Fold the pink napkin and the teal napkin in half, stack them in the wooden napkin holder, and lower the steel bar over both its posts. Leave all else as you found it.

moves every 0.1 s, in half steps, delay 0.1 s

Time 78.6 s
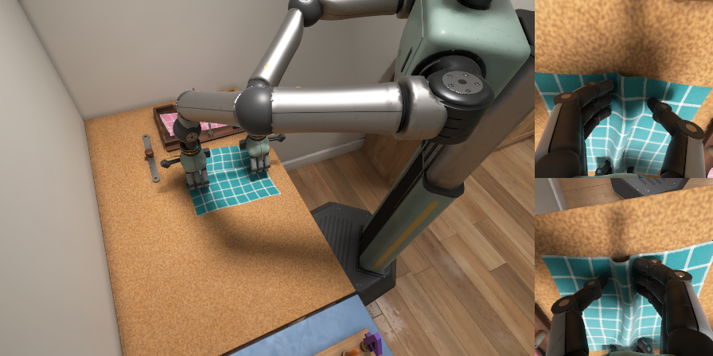C554 R505719427500600499534499406037t500468645i523522646m500523646r477526647e537609483 L457720409500600499466501594054t500545643i523478645m500474646r477474646e506606371

R505498494t500503500m500502500 L508498491t500486501m500506499r500506499
R504500495i500502500 L505498491t500497501i500490501m500498500r500498500
L505498494t500497501
R503498500 Lt500497501r500494501
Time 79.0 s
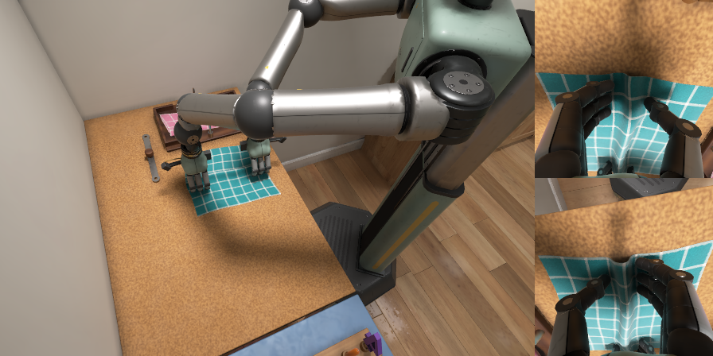C554 R506719426501600499534499406036t500472645i523525647m500526647r477526647e537609482 L457720406500600499466501594045t500538644i523477646m500475646r477474646e506605368

Lt500497500i500502500m500502500r500501500
Lt500494500i500507500m500505500r500505500
Lt500491498i500509499m500508499r500508499
Lt500493499
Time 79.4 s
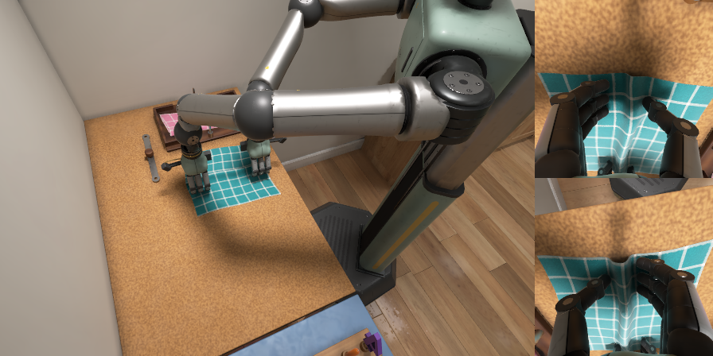C554 R506719426501600499534499406036t500472645i523526647m500526646r477526647e537609481 L458720406500600499466501594046t500536645i523473646m500472646r477471646e506605367

Li500504500
Lt500502501i500491501m500492501r500493501
Lt500504501
Lr500492501
